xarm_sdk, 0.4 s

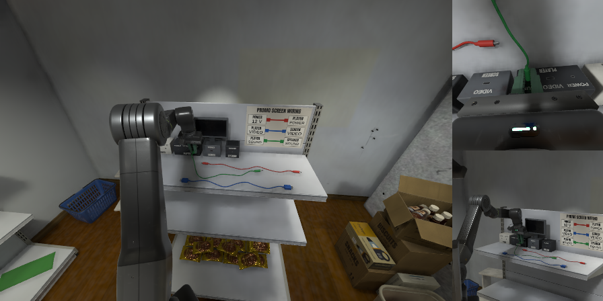R 585 -444 48, 17 -18 -97, 74 67 0, 11. Base. Camera -103 -61 524, 63 -57 -53, -67 -74 0
arm.set_servo_cartesian([584.6, -443.8, 48.2, 180.0, 14.3, 132.3])
arm.set_gripper_position(82)
base.move(0.0, 0.0, 0.0)

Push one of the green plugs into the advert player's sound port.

arm.set_servo_cartesian([589.4, -448.9, 49.0, 179.9, 15.0, 132.3])
arm.set_gripper_position(0)
base.move(0.1, -0.1, 0.0)
